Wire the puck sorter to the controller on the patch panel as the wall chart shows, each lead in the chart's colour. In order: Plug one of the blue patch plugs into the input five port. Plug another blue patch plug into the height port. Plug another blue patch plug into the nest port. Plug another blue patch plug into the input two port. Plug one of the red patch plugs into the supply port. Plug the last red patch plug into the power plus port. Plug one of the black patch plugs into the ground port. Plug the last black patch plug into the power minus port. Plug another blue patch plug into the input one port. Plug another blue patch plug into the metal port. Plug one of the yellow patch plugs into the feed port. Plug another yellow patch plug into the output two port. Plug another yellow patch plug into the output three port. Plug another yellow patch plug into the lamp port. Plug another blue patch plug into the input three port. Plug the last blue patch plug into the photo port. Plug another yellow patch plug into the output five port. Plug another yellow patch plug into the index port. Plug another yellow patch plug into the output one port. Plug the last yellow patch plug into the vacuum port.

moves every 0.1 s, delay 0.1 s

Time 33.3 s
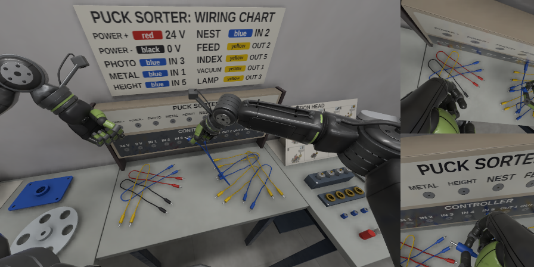C540 R491593349439578488531538587001t519535606i519555608m507545563r490543556l478542551e581546296 L445567326584549476534418454013t517473607i517433608m506457574r490460566l478461560e372553268 E513540

R503489499490538506500
R502489499491538507500
R502490499492538508500e487490502
R502490500493537509500e487491502
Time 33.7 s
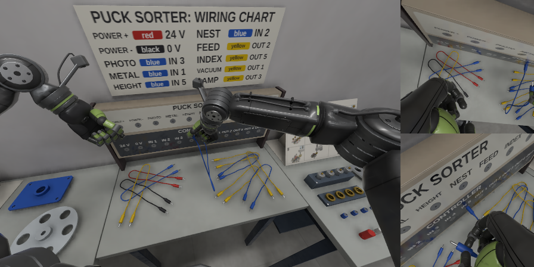C540 R491588350432572515567553553001t519535606i519555608m507545563r490543556l478542551e576541296 L445567326584549476534418454013t517473607i517433608m506457574r490460566l478461560e372553268 E513540

R502491502494535510500e486495503
R500494508496528508500t502516491i503485490e483498504
R497497515498520506500t501512494i502489493
R493500522499511503500t501508496i501492495
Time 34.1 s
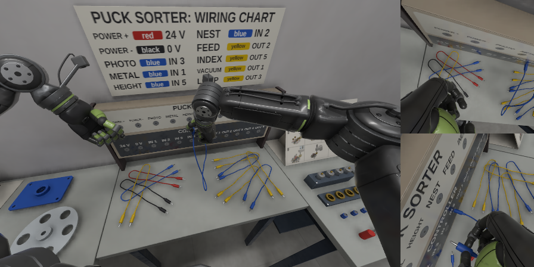C540 R491586355435566538575563519001t519535606i519555608m507545563r490543556l478542551e570540298 L445567326584549476534418454013t517473607i517433608m506457574r490460566l478461560e372553268 E513540

R491502524500504501500
R493502519
R497501513t501510495i502490494
R499499505t501511494i502489493
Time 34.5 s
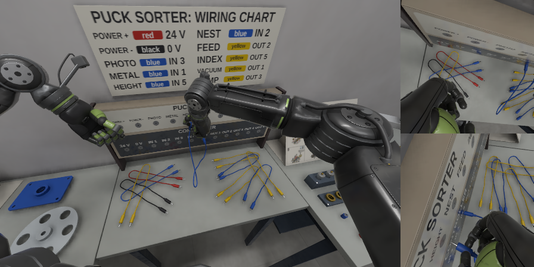C540 R488587364436565540575564516001t519534606i519555609m507545563r490543556l478542551e563542299 L446568326584549476534418454013t517473607i517433608m506457574r490460566l478461560e372553268 E513540

hold
hold
hold
R501499499
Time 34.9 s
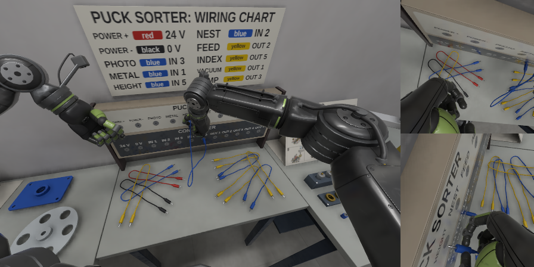C540 R488587364436565541575564516001t517534607i525554609m507545563r490543556l478542551e563542299 L446567326584549476534418454013t517473607i517433608m506457574r490460566l478461560e372553268 E513540

Rt503512493i497489492
hold
hold
Ri502490494
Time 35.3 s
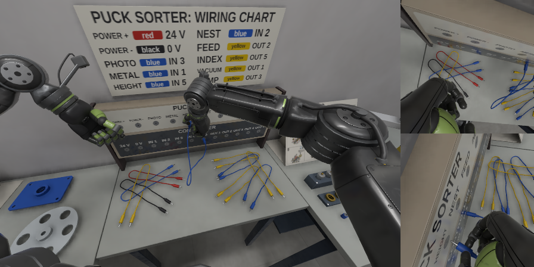C540 R488587364436565541575564516001t519534606i519555608m507545563r490543556l478542551e563542299 L446567326584549476534418454013t517473607i517433608m506457574r490460566l478461560e372553268 E513540

hold
hold
hold
hold
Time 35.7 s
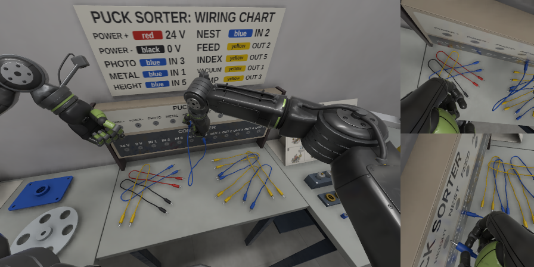C540 R488587364436565541575564516001t519534606i519555609m507545563r490543556l478542551e563542299 L446567326584549476534418454013t517473607i517433608m506457574r490460566l478461560e372553268 E513540

hold
hold
hold
hold
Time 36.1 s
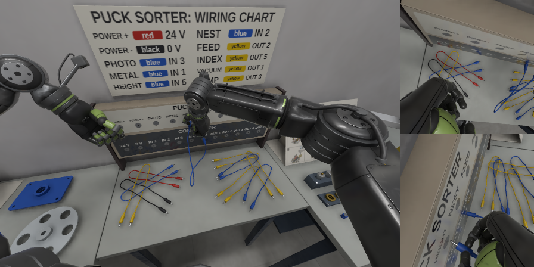C540 R488587364436565541575564516001t519534606i519555609m507545563r490543556l478542551e563542299 L446567326584549476534418454013t517473607i517433608m506457574r490460566l478461560e372553268 E513540

R501500499500497500500
R501501499499494500500
R501501499499493501500
R501501498499494501500
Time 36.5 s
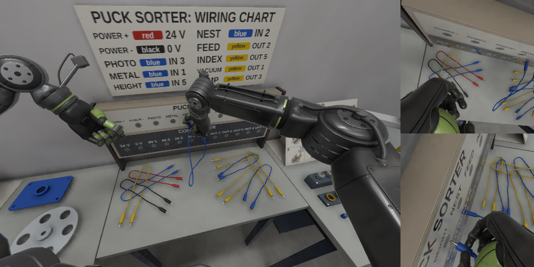C540 R488588364433565535574564521001t519535606i519555609m507545563r490543556l478542551e564543299 L446567326584549476534418454013t517473607i517433608m506457574r490460566l478461560e372553268 E513540

R501501498500496500500t500511495i502489493
hold
hold
Rt501511494
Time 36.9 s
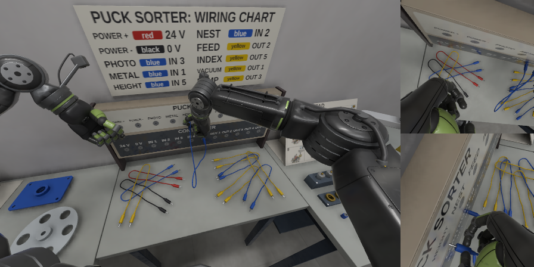C540 R488588364432565533573564523001t518534607i524555609m507545563r490543556l478542551e564544299 L445567326584549476534418454013t517473607i517433608m506457574r490460566l478461560e372553268 E513540

Rt502509496i497491494
hold
hold
Ri500491494
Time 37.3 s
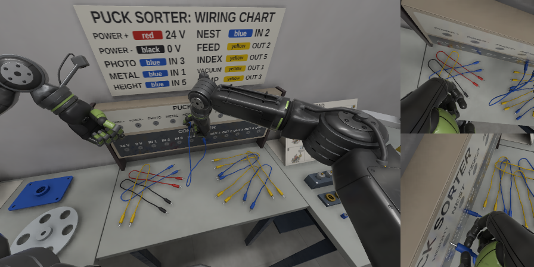C540 R488588364432565533573564523001t519534607i519555609m507545563r490543556l478542551e564544299 L445567326584549476534418454013t517473607i517433608m506457574r490460566l478461560e372553268 E513540

hold
hold
hold
hold
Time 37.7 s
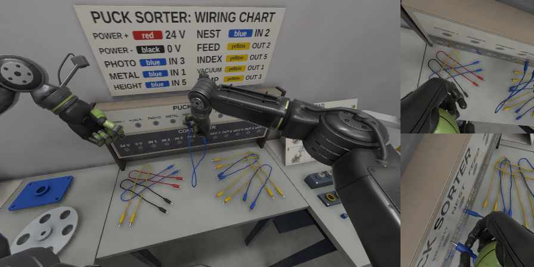C540 R488588364432565533573564523001t519534607i519555609m507545563r490543556l478542551e564544299 L445567326584549476534418454013t517473607i517433608m506457574r490460566l478461560e372553268 E513540

hold
hold
hold
hold
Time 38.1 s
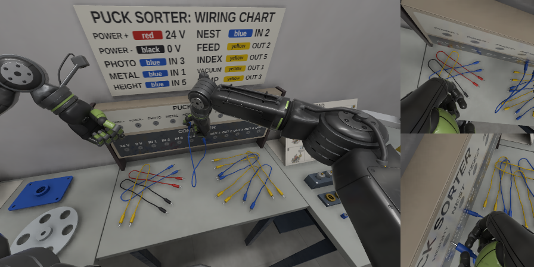C540 R488588364432565533573564523001t519534607i519555609m507545563r490543556l478542551e564544299 L445567326584549476534418454013t517473607i517433608m506457574r490460566l478461560e372553268 E513540

hold
hold
hold
hold
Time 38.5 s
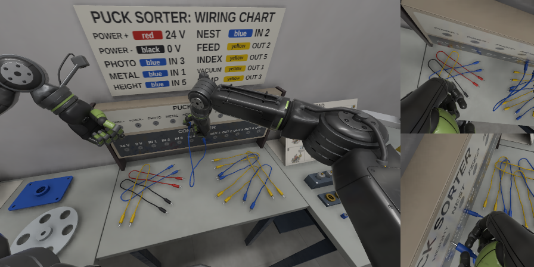C540 R488588364432565533573564523001t519534607i519555609m507545563r490543556l478542551e564544299 L445567326584549476534418454013t517473607i517433608m506457574r490460566l478461560e372553268 E513540

hold
R501498500
R501498503
R500498504
